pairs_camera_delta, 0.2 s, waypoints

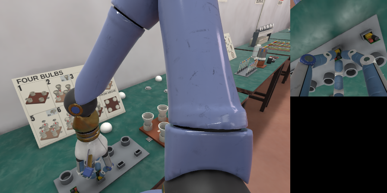R -149 235 495, 1 88 47, -96 -13 27, 13, tips 0 -14 146, 12 8 147, -13 8 146. Base. Camera 491, -2 -88 -47

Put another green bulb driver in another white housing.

grip=-8 thumb thumb_x=+0 thumb_y=+4 thumb_z=+0 index index_x=-4 index_y=-3 index_z=+0 middle middle_x=+4 middle_y=-3 middle_z=+0
